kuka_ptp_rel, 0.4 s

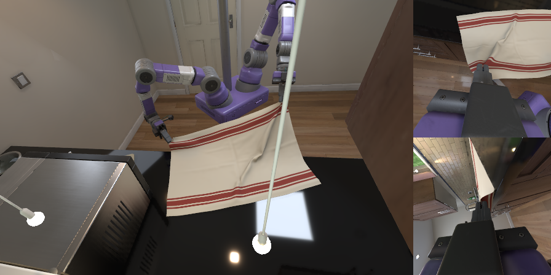R joints 112 42 -4 114 68 91 -89, 75 -498 46, 98 -1 -20, -20 1 -98, 2. L joints -15 9 11 134 -15 10 -10, 387 -18 216, 42 -48 -77, -73 -69 3, 2. Torso joints 286. Camera 865 -706 754, -64 35 -68, 58 81 -13

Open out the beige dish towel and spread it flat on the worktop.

R: PTP_REL {A1 -3.97, A2 -13.77, A3 1.59, A4 5.62, A5 5.73, A6 -1.36, A7 9.32}
R: GRIP(4.3)
L: PTP_REL {A1 1.55, A2 0.78, A3 3.30, A4 -6.65, A5 3.11, A6 -0.66, A7 -2.01}
L: GRIP(4.3)
